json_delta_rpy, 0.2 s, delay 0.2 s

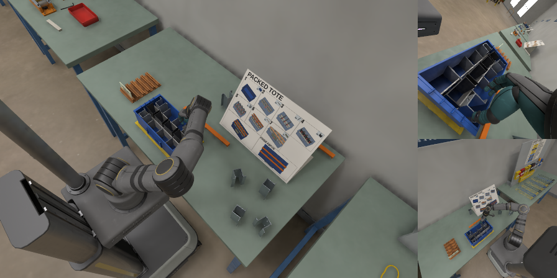R 416 71 129, 3 -12 -99, 0 99 -12, 48, tips 13 9 105, 18 70 105, 3 70 105. Base. Camera 61 -450 1031, 36 39 -85, 74 -67 0

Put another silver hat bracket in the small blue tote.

{"arm": {"position": {"x": -6.0, "y": -18.8, "z": 5.0}, "rotation": {"roll": 0.0, "pitch": -0.1, "yaw": -4.3}, "grip": 0.64}}
